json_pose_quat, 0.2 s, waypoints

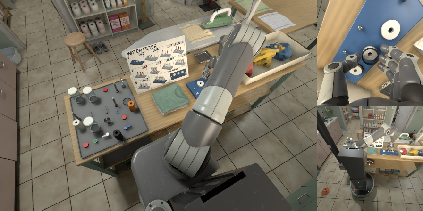R 480 -536 69, 0 0 -100, 83 56 0, 49, tips 0 -37 176, 30 36 178, 0 35 178, -30 35 178. Base. Head -26 60. Camera 0 127 894, 45 -22 -87, -44 -90 0
{"arm": {"position": [0.480, -0.536, 0.069], "rotation": [0.000, 0.469, 0.883, 0.001], "gripper": 0.049, "thumb": [0.000, -0.037, 0.176], "index": [0.030, 0.036, 0.178], "middle": [0.000, 0.035, 0.178], "ring": [-0.030, 0.035, 0.178]}, "base": [0.000, 0.000, 0.000], "head": [-0.454, 1.046]}

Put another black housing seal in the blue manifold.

{"arm": {"position": [0.479, -0.534, 0.055], "rotation": [-0.003, 0.468, 0.884, -0.002], "gripper": 0.047, "thumb": [0.000, -0.036, 0.176], "index": [0.030, 0.035, 0.178]}}
